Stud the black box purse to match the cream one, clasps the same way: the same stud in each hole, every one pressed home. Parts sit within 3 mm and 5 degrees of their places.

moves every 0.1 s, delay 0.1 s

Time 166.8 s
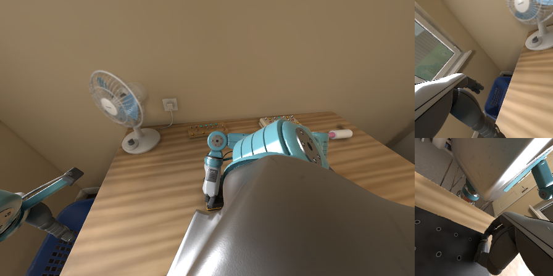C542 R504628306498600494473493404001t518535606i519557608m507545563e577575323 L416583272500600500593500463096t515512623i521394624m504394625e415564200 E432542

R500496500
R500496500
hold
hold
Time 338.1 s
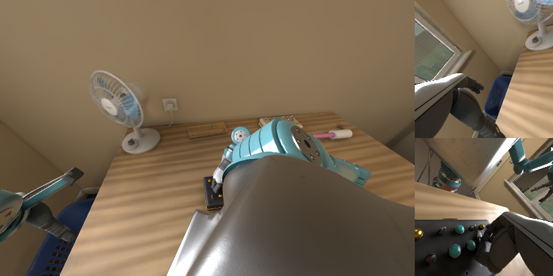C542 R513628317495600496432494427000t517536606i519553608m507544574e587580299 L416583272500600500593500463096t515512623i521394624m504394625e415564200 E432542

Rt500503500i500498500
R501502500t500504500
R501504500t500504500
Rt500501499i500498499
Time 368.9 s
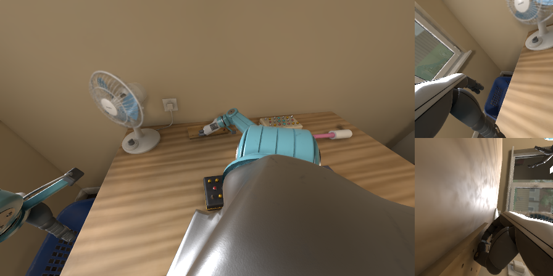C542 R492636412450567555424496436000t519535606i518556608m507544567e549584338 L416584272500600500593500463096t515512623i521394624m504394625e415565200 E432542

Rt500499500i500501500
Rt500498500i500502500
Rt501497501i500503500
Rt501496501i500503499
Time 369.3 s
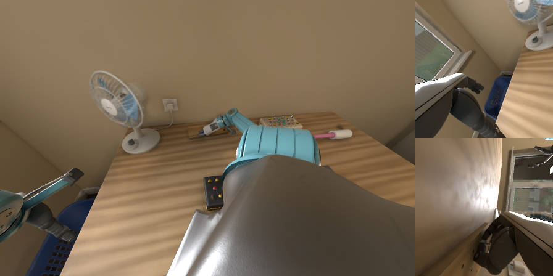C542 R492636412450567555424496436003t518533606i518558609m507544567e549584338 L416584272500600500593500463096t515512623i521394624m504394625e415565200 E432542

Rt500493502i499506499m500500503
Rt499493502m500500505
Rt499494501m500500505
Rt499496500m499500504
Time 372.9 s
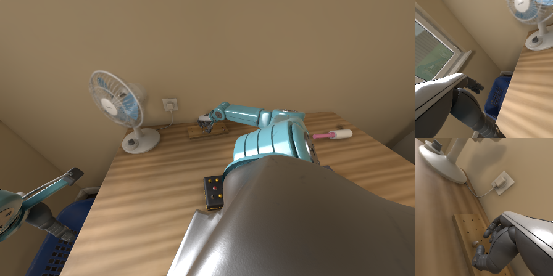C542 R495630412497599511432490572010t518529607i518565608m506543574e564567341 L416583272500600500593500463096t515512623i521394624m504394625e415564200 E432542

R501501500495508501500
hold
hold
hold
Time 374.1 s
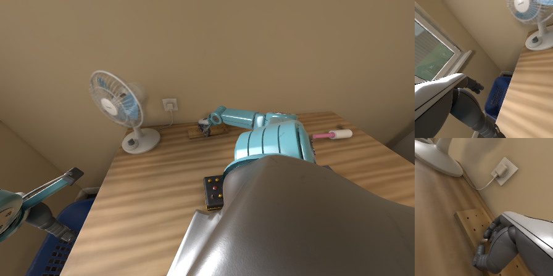C542 R494637411496600505439494579010t518529606i518565608m506543574e560570342 L416583272500600500593500463096t515512623i521394624m504394625e415564200 E432542

hold
Rt500501500
hold
Rt500503500i501495500
Rt500504501
Ri501495500
Rt500503501i500495500
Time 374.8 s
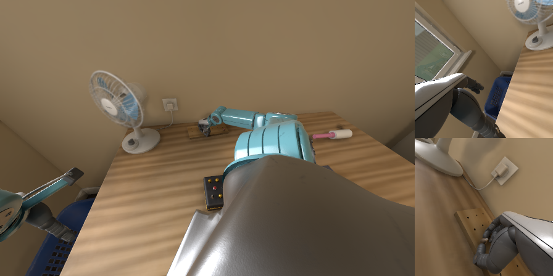C542 R494637411497600505439494579005t518532606i518561608m506543574e560570342 L416583272500600500593500463096t515512623i521394624m504394625e415564200 E432542

Ri500495500
Rt500502500i500497500
Rt500499500i500499499
Rt500501499i500497498m500500499
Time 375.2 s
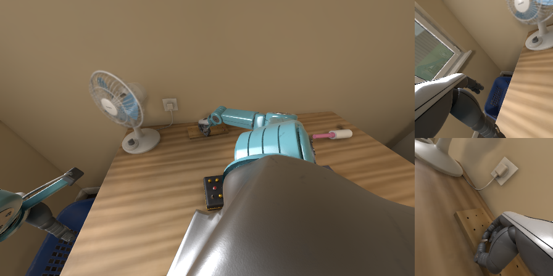C542 R494637411496600505439494579001t518534606i518558608m506543574e560570342 L416583272500600500593500463096t515512623i521394624m504394625e415564200 E432542

Rt501503498i501495497m500500497
hold
R500499499t500504499i501494498m500500497
R500495499t500504499m500500497
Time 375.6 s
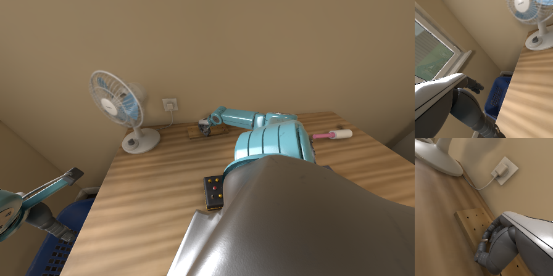C542 R494637411496600505439494579001t518534605i519557607m506543571e560570341 L416583272500600500593500463096t515512623i521394624m504394625e415564200 E432542

R500488500m500500497
R501482501m500500497
R501476500500497500500
R501470499500492500500m500500497
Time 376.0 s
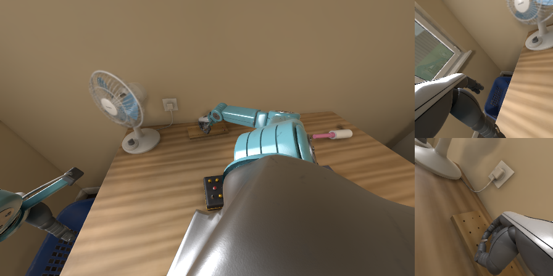C542 R494632411496600505439494579001t518534606i518557608m506543567e561568341 L416583272500600500593500463096t515512623i521394624m504394625e415564200 E432542

R502467492500488500500
R506467482499484500500m500500497
R509473472499481500500
R509482463500480500500
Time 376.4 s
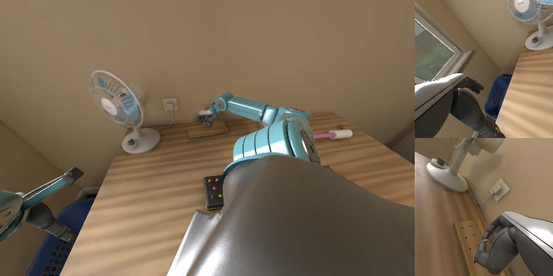C542 R496618406496600504425494565001t518534606i518557608m506544564e567565340 L416583272500600500593500463096t515512623i521394624m504394625e415564200 E432542

R509491457500480500500m500501499e522505478
R509497455499480500500
R509500455499480500500
R508501456499480500500
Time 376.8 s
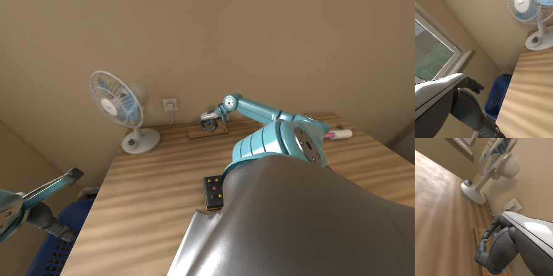C542 R500615389495600503409494541001t518534606i518557608m506544563e575567331 L416584272500600500593500463096t515512623i521394624m504394625e415565200 E432542

R508500456499480500500
R508500456499481500500
R508500456499481500500
R507500456499480500500
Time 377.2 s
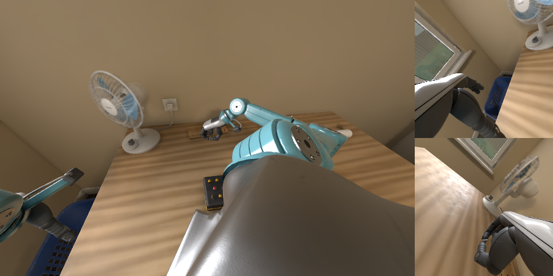C542 R503615370494600502401494515001t518534606i518557608m506544563e582570322 L416584272500600500593500463096t515512623i521394624m504394625e415565200 E432542

R507500456499480500500e507509481
R507500455499480500500e506510480
R508501456499480500500
R509501456499480500500e505507481
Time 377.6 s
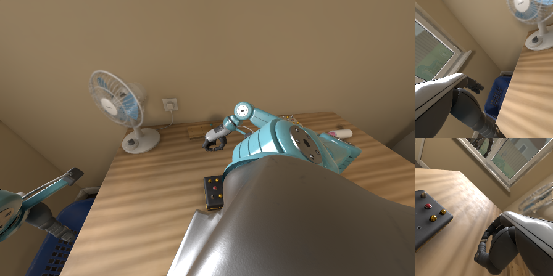C542 R507614352494600500401494486001t518534606i518557608m506544563e586572313 L416583272500600500593500463096t515512623i521394624m504394625e415564200 E432542

R509502457499480499500e503512480
R508504458499480499500
R508506461499480500500
R509508463499480500500
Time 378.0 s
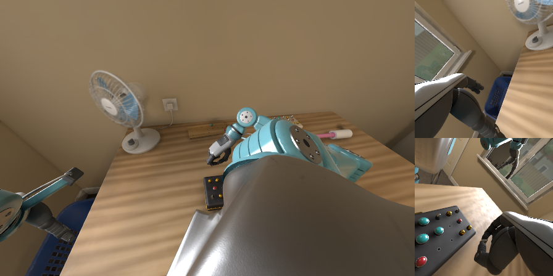C542 R511615334495600498409495458001t518534606i518557608m506544563e588575305 L416583272500600500593500463096t515512623i521394624m504394625e415564200 E432542

R507509468499481500500e501503491
R505511473499481500500e495511494
R504511479499483500500e495509498
R503509485500486499500e498504501
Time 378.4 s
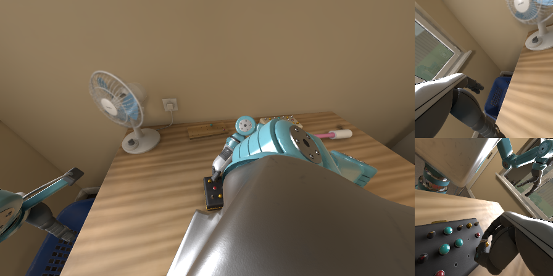C542 R513619322495600496425494435001t518534606i518557608m506544563e588577301 L416584272500600500593500463096t515512623i521394624m504394625e415564200 E432542

R502506490500491499500e499500503
hold
hold
hold
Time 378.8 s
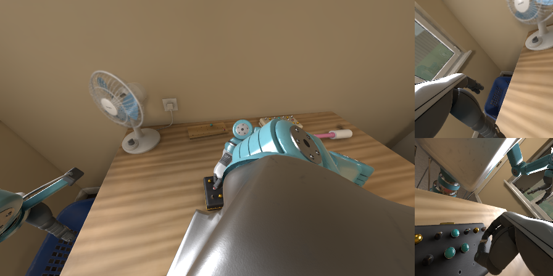C542 R514621318496600496432494427001t518534606i518557608m506544563e588577301 L416583272500600500593500463096t515512623i521394624m504394625e415564200 E432542

R500504498
R500508496
R500509497
R500507499
R500505499
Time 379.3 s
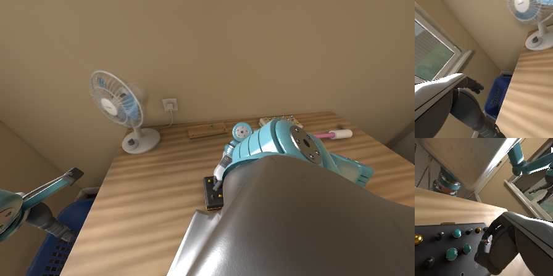C542 R514624317496600496432494427001t518534606i518557608m506544563e588578300 L416583272500600500593500463096t515512623i521394624m504394625e415564200 E432542

hold
R500501500
hold
hold
hold
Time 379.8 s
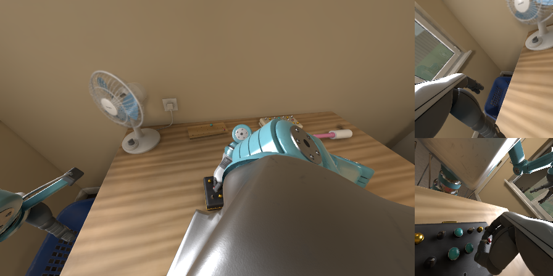C542 R514625317496600496432494427001t518534606i518557608m506544563e588578299 L416583272500600500593500463096t515512623i521394624m504394625e415564200 E432542

R499501500
R499502499
R499503499
R500504500
hold
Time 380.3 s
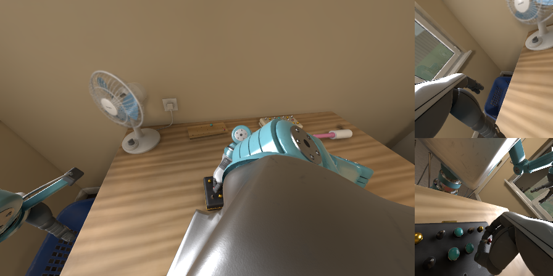C542 R514626316496600496432494427001t518534606i518557608m506544563e588579299 L416583272500600500593500463096t515512623i521394624m504394625e415564200 E432542

hold
hold
R500501500
R500503500
hold
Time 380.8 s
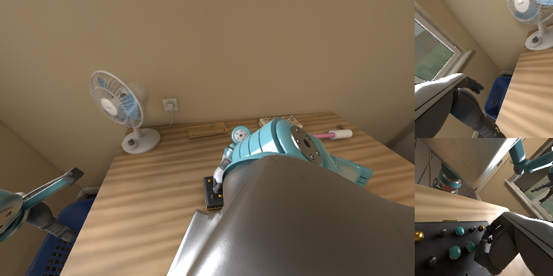C542 R514627317496600496432494427001t518534606i518557608m506544563e587579299 L416583272500600500593500463096t515512623i521394624m504394625e415564200 E432542

hold
hold
R501502500
R501504500
R500504500
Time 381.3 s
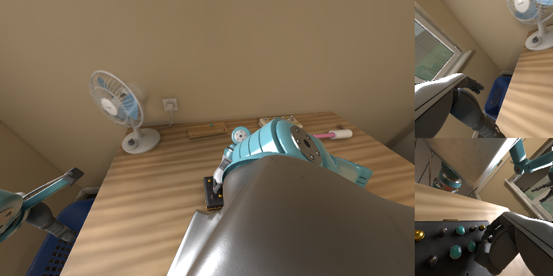C542 R514628317496600496432494427001t518534606i518557608m506544563e587579299 L416583272500600500593500463096t515512623i521394624m504394625e415564200 E432542

hold
R500499501
R500496501
hold
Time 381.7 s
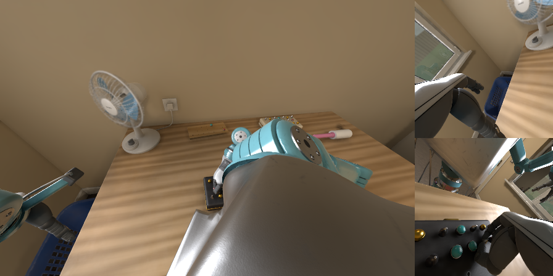C542 R514628317496600496432494427001t518534606i518557608m506544563e587579299 L416583272500600500593500463096t515512623i521394624m504394625e415565200 E432542

hold
R500499500t500506498i501493496m500501500
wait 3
Rt500504498i501495497
Rt500501499i500498499
Rt500499500i500501500
Rt500498500
Rt500498500i500502500
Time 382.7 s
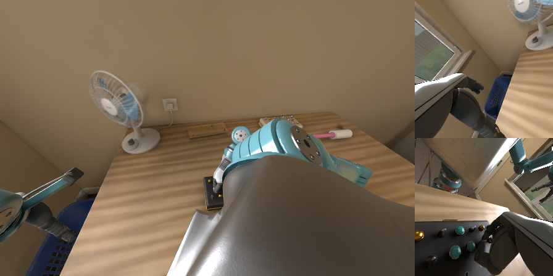C542 R514627317496600496432494427003t517534606i518557608m506545563e587579299 L416583272500600500593500463096t515512623i521394624m504394625e415564200 E432542

Rt500497500i500503500
Rt500494501i499507499m500499502
Rt500497500m500499505
Rm500500506
Rm500500506
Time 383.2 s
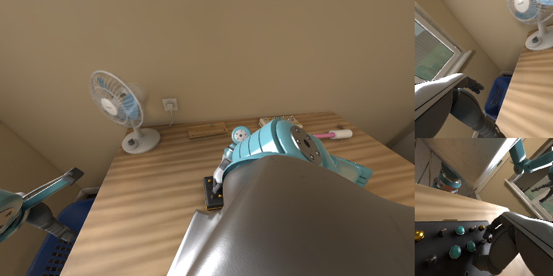C542 R514627317496600496432494427010t517528607i518563608m506544565e587579299 L416583272500600500593500463096t515512623i521394624m504394625e415564200 E432542

R500499500m500500505
R500495500m500499505
R501489500
R501483501500504500500
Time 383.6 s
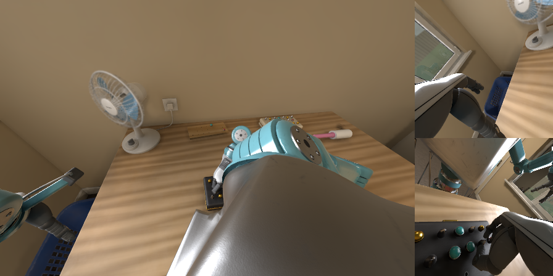C542 R514626317496600496432494427010t518529606i518565608m506544572e588579299 L416583272500600500593500463096t515512623i521394624m504394625e415564200 E432542

R501479505500509500500
R502479516500514500500
R504482529500518500500
R506488540500519500500
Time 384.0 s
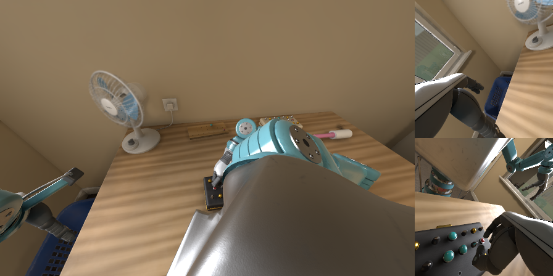C542 R514618320496600496424495435010t518529606i517565608m506543574e589577298 L416583272500600500593500463096t515512623i521394624m504394625e415564200 E432542

R506494547500519501500
R506498549500519500500
R505499549500519500500
R506499548501519500500
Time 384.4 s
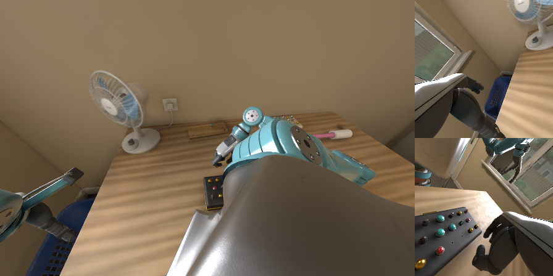C542 R517615338494600497409494459010t518529606i517565608m506543574e588577302 L416583272500600500593500463096t515512623i521394624m504394625e415564200 E432542

R507498548501519500500
R508498550501519500500
R508500551501519500500
R508502550501519499500
